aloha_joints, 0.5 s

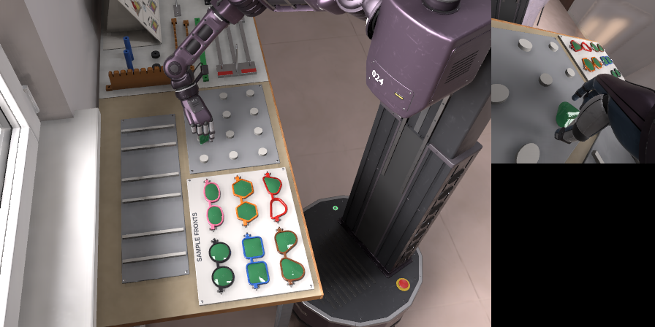R joints 39 64 -78 62 132 -62 -120, 362 -370 26, 0 3 -100, 0 100 3, 36, tips 12 6 105, 13 73 106, 5 36 62, -8 34 56, -18 32 50. Torso joints 784. Base. Camera 761 428 1119, -32 -48 -82, -83 55 1
[0.687, 1.122, -1.358, 1.078, 2.307, -1.079, -2.095, 0.45, 0.012, 0.006, 0.105, 0.013, 0.073, 0.106, 0.005, 0.036, 0.062, -0.008, 0.034, 0.056, -0.018, 0.032, 0.050, 0.784, 0.000, 0.000, 0.000]

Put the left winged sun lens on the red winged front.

[0.681, 1.094, -1.360, 1.045, 2.293, -1.077, -2.105, 0.45, 0.013, 0.006, 0.105, 0.012, 0.073, 0.105, 0.005, 0.036, 0.062, -0.008, 0.034, 0.055, -0.018, 0.032, 0.050, 0.784, 0.000, 0.000, 0.000]
